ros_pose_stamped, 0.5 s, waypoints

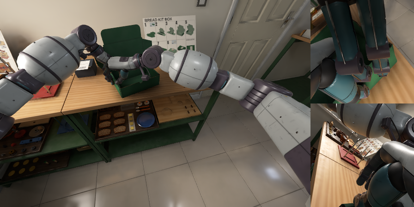R 777 77 958, 29 44 -85, 25 82 51, 20, tips 21 34 154, 30 75 154, 6 75 154. L 836 79 900, -1 17 -99, -1 99 17, 5, tips 22 -46 153, 29 -74 155, 6 -68 153. Base. Camera 233 -18 1318, 67 -16 -73, -23 -97 0
right_pose: {position: {x: 0.7772, y: 0.0773, z: 0.9579}, orientation: {x: 0.160, y: 0.949, z: 0.250, w: 0.109}}
right_gripper: {position: 0.0197}
right_thumb: {thumb_x: 0.0210, thumb_y: 0.0345, thumb_z: 0.1539}
right_index: {index_x: 0.0298, index_y: 0.0746, index_z: 0.1545}
right_middle: {middle_x: 0.0059, middle_y: 0.0746, middle_z: 0.1541}
left_pose: {position: {x: 0.8363, y: 0.0794, z: 0.9001}, orientation: {x: 0.006, y: -0.996, z: -0.086, w: 0.003}}
left_gripper: {position: 0.0051}
left_thumb: {thumb_x: 0.0224, thumb_y: -0.0459, thumb_z: 0.1528}
left_index: {index_x: 0.0291, index_y: -0.0744, index_z: 0.1547}
left_middle: {middle_x: 0.0058, middle_y: -0.0683, middle_z: 0.1526}
base: {forward: 0.0000, left: 0.0000, turn_left: 0.000}

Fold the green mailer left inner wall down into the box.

right_pose: {position: {x: 0.7727, y: 0.0771, z: 0.9657}, orientation: {x: 0.160, y: 0.950, z: 0.244, w: 0.108}}
right_gripper: {position: 0.0000}
right_thumb: {thumb_x: 0.0233, thumb_y: 0.0581, thumb_z: 0.1470}
right_index: {index_x: 0.0298, index_y: 0.0624, index_z: 0.1505}
right_middle: {middle_x: 0.0059, middle_y: 0.0676, middle_z: 0.1521}
left_pose: {position: {x: 0.8367, y: 0.0808, z: 0.8992}, orientation: {x: 0.004, y: -0.996, z: -0.087, w: 0.002}}
left_gripper: {position: 0.0002}
left_thumb: {thumb_x: 0.0204, thumb_y: -0.0669, thumb_z: 0.1448}
left_index: {index_x: 0.0291, index_y: -0.0554, index_z: 0.1477}
left_middle: {middle_x: 0.0068, middle_y: -0.0623, middle_z: 0.1496}
base: {forward: 0.0000, left: 0.0001, turn_left: 0.000}
